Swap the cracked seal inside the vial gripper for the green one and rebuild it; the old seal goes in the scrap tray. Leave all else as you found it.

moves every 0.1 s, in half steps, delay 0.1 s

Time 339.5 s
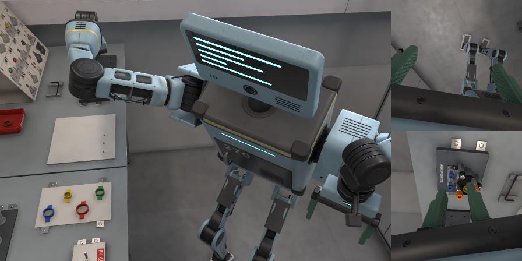C541 R409696568494599511411500455036e424654484 L586676372500600499416500554110e660621391

R534430500482500490536
R520460501488500495500
R507488501
hold
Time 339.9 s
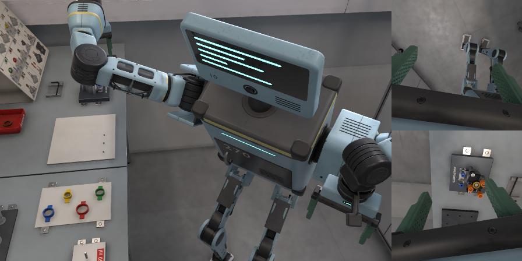C541 R415684568500600500411500455080e426647492 L586676372500600499416500554110e660621391

hold
hold
hold
hold
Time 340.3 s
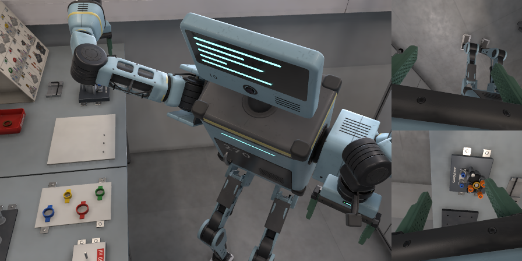C541 R415684568500600500411500455080e426646492 L586676372500600499416500554110e660621391

hold
hold
hold
